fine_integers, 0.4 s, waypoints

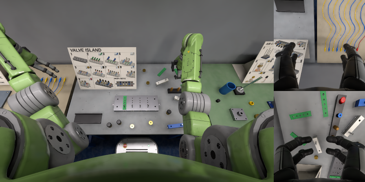R 562 -268 126, -1 0 -100, -99 -14 1, 34, tips 18 -25 130, 18 25 130, -18 25 131, -18 -24 131. L 470 513 258, 0 0 -100, 0 100 0, 126, tips 18 74 147, 18 -74 147, -18 -74 147, -18 74 147. Base. Head 0 62. Camera 102 -1 752, 47 0 -89, 0 -100 0
56228,-26793,12598,23671,-20591,-69,3384,1842,-2527,13049,1842,2457,13033,-1842,2489,13064,-1842,-2440,13060,46978,51316,25773,-22,-31378,-33,12610,1842,7399,14658,1842,-7408,14653,-1842,-7408,14653,-1842,7406,14654,0,0,0,5,10822

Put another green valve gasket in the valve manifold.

55966,-26588,12837,23678,-20594,-18,3358,1842,-2441,13044,1842,2465,13024,-1842,2519,13054,-1842,-2449,13052,46631,51586,25819,-12,-31382,-19,12610,1842,7401,14657,1842,-7408,14653,-1842,-7408,14654,-1842,7408,14653,4772,-7,4,1,10810
